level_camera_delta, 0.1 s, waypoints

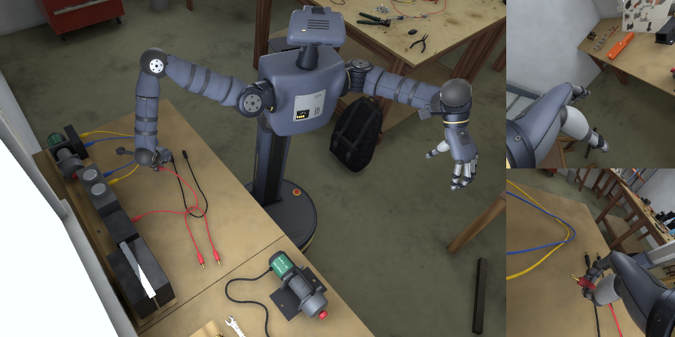R -323 1157 896, -3 100 1, 20 0 98, 11, tips 15 31 124, 23 57 126, 7 58 125, -10 43 56, -22 41 51. L 577 787 626, 0 100 0, -36 0 93, 96, tips 15 12 123, 21 -106 124, 4 -106 125, -13 -107 122, -28 -104 102. Base. Camera 1248, 4 79 61, 100 -5 0

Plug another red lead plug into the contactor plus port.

R480500480500474500489t501514496i498491497m499494497r500500500l500500500 B500500500
